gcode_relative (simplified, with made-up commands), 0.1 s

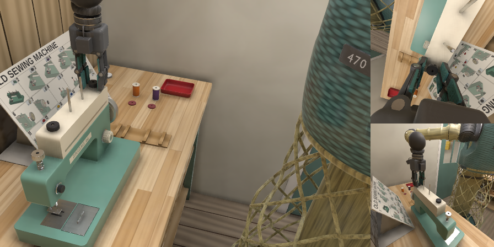R 473 -510 271, 0 0 -100, 85 -53 0, 35. Base. Camera 634 266 694, -41 -70 -58, -89 45 9

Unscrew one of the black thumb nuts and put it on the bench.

G91 G1 X0.0 Y0.0 Z0.0 A0.0 B0.0 C0.0 S11.9
